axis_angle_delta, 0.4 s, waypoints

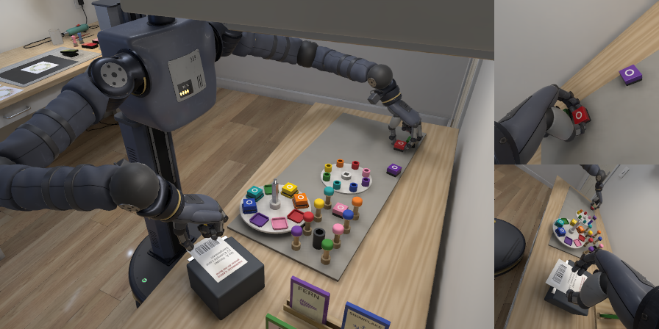R 444 -349 933, 0 0 -100, 28 96 0, 37, tips 15 21 124, 23 73 125, 6 73 125, -10 40 66, -21 39 59. L 639 374 833, 0 0 -100, -100 -3 0, 25, tips 15 -27 124, 24 -66 126, 7 -67 125, -10 -40 61, -21 -39 55. Base. Camera 838 -716 1479, -49 66 -58, 82 57 -4

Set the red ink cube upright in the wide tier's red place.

right position: 0.0 0.0 0.0; gripper: 3.7; thumb: 0.0 0.0 0.0; index: 0.0 0.1 0.0; middle: 0.0 0.0 0.0; ring: 0.0 0.0 0.0; little: 0.0 0.0 0.0
left position: -0.3 -1.0 4.3; rotation: -0.01 -0.06 -1.00 1.7; gripper: 1.0; thumb: 0.2 -2.0 -0.6; index: -0.1 1.1 -0.3; middle: -0.1 0.9 -0.4; ring: 0.0 0.0 -0.3; little: 0.0 -0.1 -0.3
base: 0.0 0.0 0.0
